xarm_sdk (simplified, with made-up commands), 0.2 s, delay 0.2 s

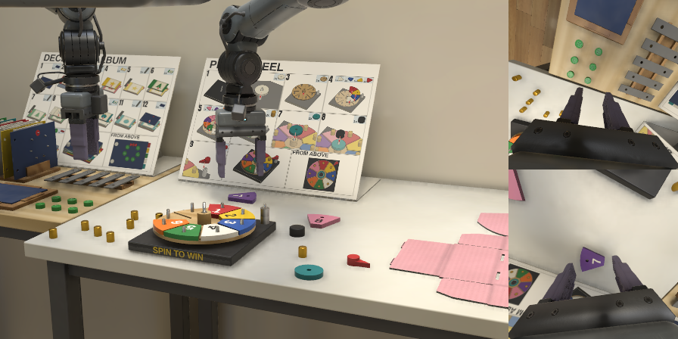R 508 39 67, -1 0 -100, -55 84 0, 68. L 380 321 109, 0 0 -100, 99 17 0, 38. Base. Camera -765 -542 421, 89 39 -24, 40 -92 -1
right.set_servo_cartesian([508.2, 39.5, 67.1, 179.8, -0.4, -146.7])
right.set_gripper_position(613)
left.set_servo_cartesian([379.9, 321.5, 109.1, 179.9, -0.1, 99.8])
left.set_gripper_position(347)
base.move(0.0, 0.0, 0.0)

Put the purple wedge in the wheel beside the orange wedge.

right.set_servo_cartesian([520.8, 38.6, 42.7, 180.1, 0.1, -161.2])
left.set_servo_cartesian([379.4, 321.5, 108.9, 179.9, -0.1, 99.7])
base.move(-0.1, 0.0, 0.0)
